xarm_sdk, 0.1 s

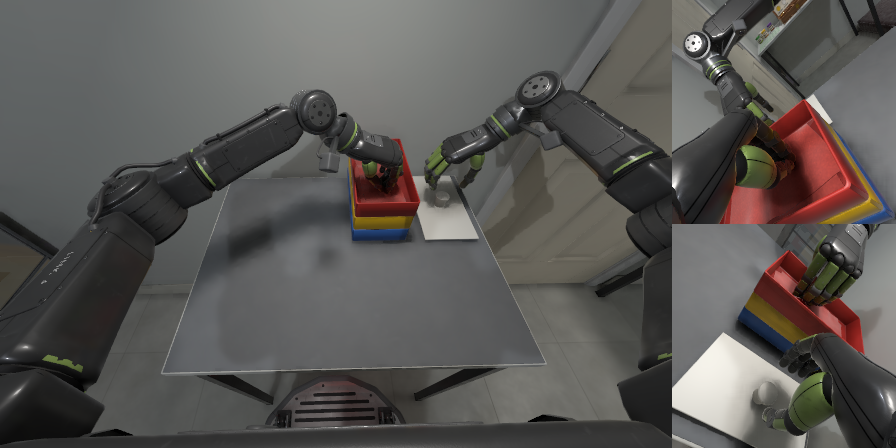R 548 -282 83, 0 1 -100, 0 100 1, 56, tips 15 12 124, 21 82 126, 4 82 125, -12 83 121, -27 84 109. L 507 -119 113, 7 -21 -98, 0 98 -21, 0, tips 14 -44 123, 20 -51 126, 4 -50 125, -12 -47 122, -28 -49 109. Base. Camera 100 -4 488, 63 -2 -77, -3 -100 0
right.set_servo_cartesian([548.0, -282.2, 83.4, 179.5, 0.2, -179.9])
right.set_gripper_position(493)
right.move_thumb(15.4, 11.5, 124.2)
right.move_index(21.2, 82.2, 125.6)
right.move_middle(4.0, 82.2, 125.3)
right.move_ring(-12.4, 82.8, 121.4)
right.move_little(-27.3, 84.5, 108.9)
left.set_servo_cartesian([507.2, -118.9, 113.2, -167.9, 4.1, -179.0])
left.set_gripper_position(0)
left.move_thumb(13.7, -44.2, 123.2)
left.move_index(20.2, -51.4, 125.6)
left.move_middle(3.7, -50.1, 124.8)
left.move_ring(-12.2, -46.8, 121.5)
left.move_little(-27.9, -49.1, 109.4)
base.move(0.0, 0.0, 0.0)

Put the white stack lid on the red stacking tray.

right.set_servo_cartesian([548.1, -282.2, 78.2, 179.7, 0.2, -179.9])
right.set_gripper_position(494)
right.move_thumb(15.4, 11.5, 124.3)
right.move_index(21.2, 82.3, 125.6)
right.move_middle(4.0, 82.4, 125.3)
right.move_ring(-12.4, 83.0, 121.4)
right.move_little(-27.2, 84.1, 109.6)
left.set_servo_cartesian([507.2, -115.0, 114.0, -168.0, 3.5, -179.0])
left.set_gripper_position(5)
left.move_thumb(16.8, -57.9, 117.0)
left.move_index(19.6, -39.2, 120.6)
left.move_middle(4.0, -47.1, 123.4)
left.move_ring(-12.2, -46.7, 121.6)
left.move_little(-27.9, -49.0, 109.4)
